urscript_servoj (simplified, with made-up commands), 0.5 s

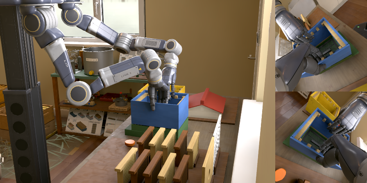R joints 11 32 -27 79 38 -91 -52, 499 -79 148, -4 -13 -99, 30 94 -14, 13, tips 15 29 124, 20 56 126, 3 57 125, -13 56 122, -27 52 109. L joints 16 61 -66 50 82 -82 -82, 540 61 150, 3 12 -99, 31 94 13, 13, tips 16 -33 124, 22 -60 126, 4 -61 125, -12 -60 121, -28 -57 109. Torso joints 726. Base. Camera 550 -1387 605, -9 95 -28, 100 9 -2
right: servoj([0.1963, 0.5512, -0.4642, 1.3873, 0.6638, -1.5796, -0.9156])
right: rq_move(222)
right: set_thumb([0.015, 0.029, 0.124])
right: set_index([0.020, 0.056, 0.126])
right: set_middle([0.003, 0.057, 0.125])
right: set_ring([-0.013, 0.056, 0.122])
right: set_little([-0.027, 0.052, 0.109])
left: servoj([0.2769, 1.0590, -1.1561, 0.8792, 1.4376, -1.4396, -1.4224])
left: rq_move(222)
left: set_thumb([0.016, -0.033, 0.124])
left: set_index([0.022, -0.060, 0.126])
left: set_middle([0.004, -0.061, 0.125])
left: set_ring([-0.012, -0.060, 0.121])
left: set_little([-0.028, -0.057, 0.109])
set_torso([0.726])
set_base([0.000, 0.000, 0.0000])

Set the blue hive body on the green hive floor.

right: servoj([0.1951, 0.5459, -0.4664, 1.3853, 0.6559, -1.5722, -0.9135])
right: rq_move(255)
right: set_thumb([0.018, 0.060, 0.112])
right: set_index([0.020, 0.039, 0.119])
right: set_middle([0.005, 0.048, 0.121])
right: set_ring([-0.012, 0.051, 0.120])
left: servoj([0.2804, 1.0510, -1.1595, 0.8862, 1.4256, -1.4296, -1.4154])
left: rq_move(255)
left: set_thumb([0.018, -0.061, 0.112])
left: set_index([0.020, -0.044, 0.119])
left: set_middle([0.005, -0.052, 0.122])
left: set_ring([-0.012, -0.055, 0.119])
set_base([0.000, 0.000, 0.0001])
